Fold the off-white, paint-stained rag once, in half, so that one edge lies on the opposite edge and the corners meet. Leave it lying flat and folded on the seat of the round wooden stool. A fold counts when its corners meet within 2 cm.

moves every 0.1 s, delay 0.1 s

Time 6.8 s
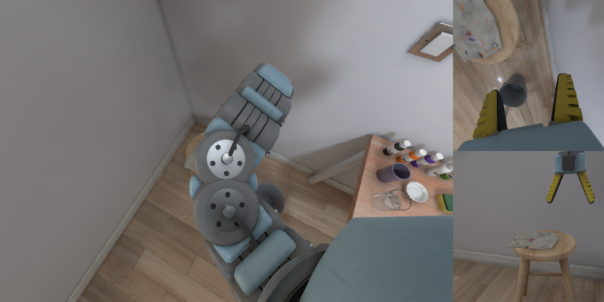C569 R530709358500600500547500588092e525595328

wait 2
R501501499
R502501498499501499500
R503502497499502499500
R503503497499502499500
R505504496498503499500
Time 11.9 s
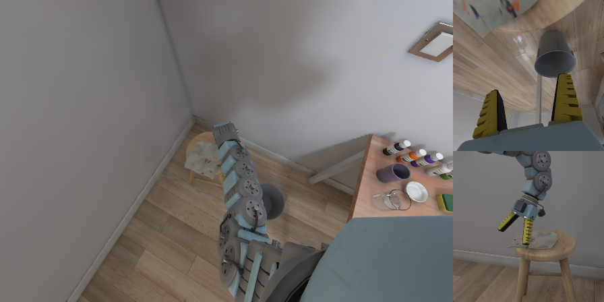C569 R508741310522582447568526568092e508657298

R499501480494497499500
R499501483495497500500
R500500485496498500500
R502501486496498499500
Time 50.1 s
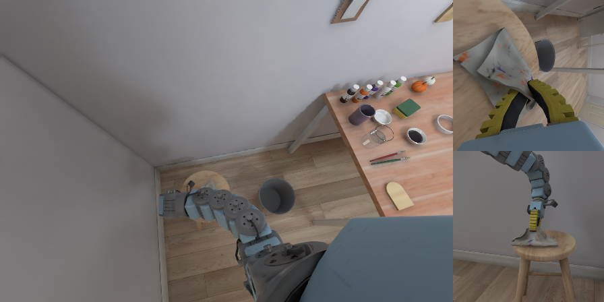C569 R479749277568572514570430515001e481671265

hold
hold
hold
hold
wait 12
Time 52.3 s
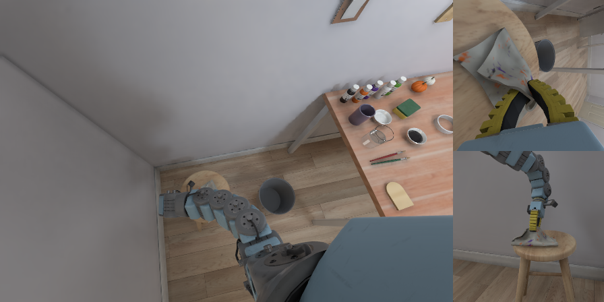C569 R479749277568572514570430515000e481671265

hold
hold
hold
hold
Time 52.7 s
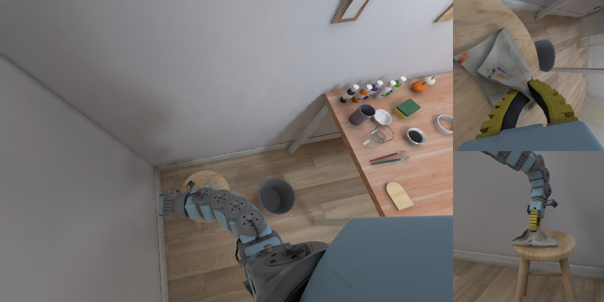C569 R479749277568572514570430515000e481671265

hold
hold
hold
hold
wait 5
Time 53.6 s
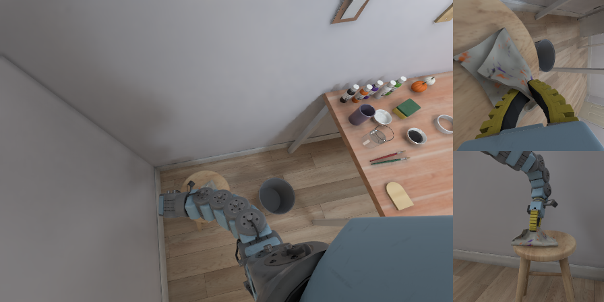C569 R479749277568572514570430515000e481671265

hold
hold
hold
hold
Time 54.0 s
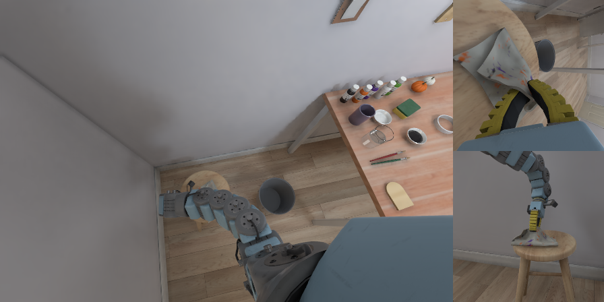C569 R479749277568572514570430515000e481671265

hold
hold
hold
hold
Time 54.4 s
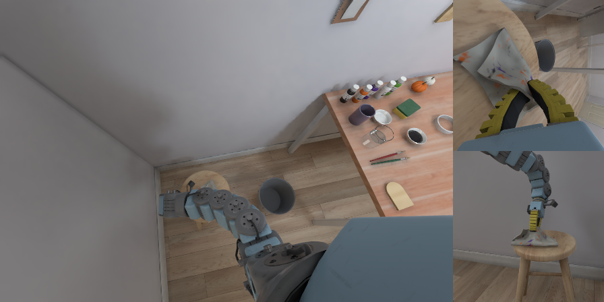C569 R479749277568572514570430515000e481671265

hold
hold
hold
hold
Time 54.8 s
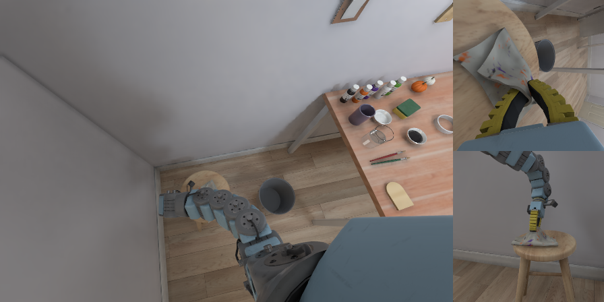C569 R479749277568572514570430515000e481671265

hold
hold
hold
hold
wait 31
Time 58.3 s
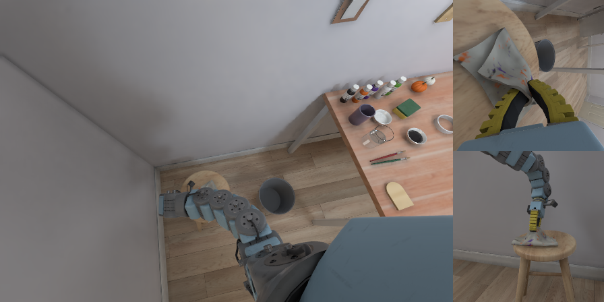C569 R479749277568572514570430515000e481671265

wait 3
R505492502500503498500e498490509
R510483504501506496500e497481516
R510480506501507496500e495479516
R508484503500507496500e494482512
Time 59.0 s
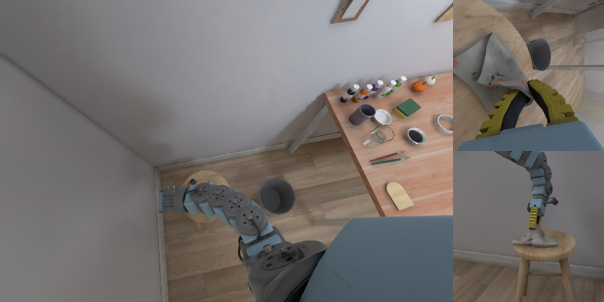C569 R483744278572569510568428510000e481664270

R505490502
hold
R500500499500500499500
R499500499
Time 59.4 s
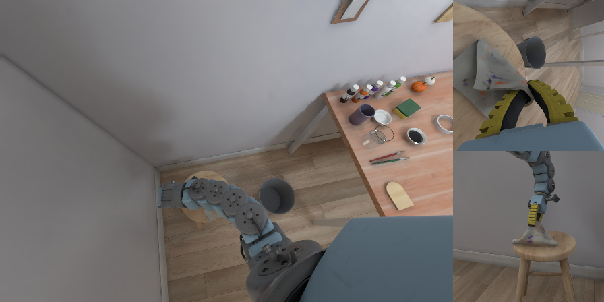C569 R484741279574567507567426507000e480662272

hold
hold
hold
hold
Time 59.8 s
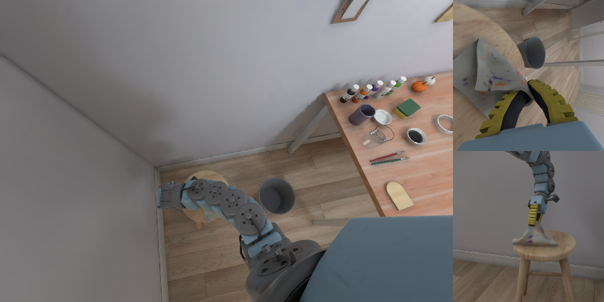C569 R484741279574567508566426507000e480662271

hold
hold
hold
hold
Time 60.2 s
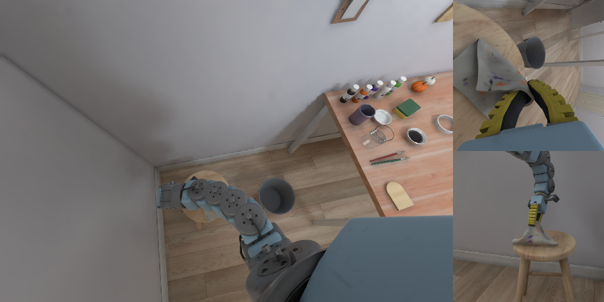C569 R484741279574567508566426507000e480662271

hold
hold
hold
hold
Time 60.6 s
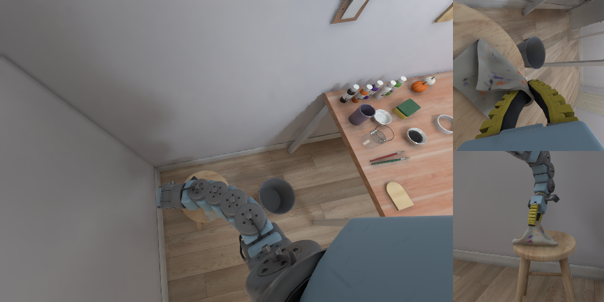C569 R484741279574567508566426507000e480662271

hold
hold
hold
hold
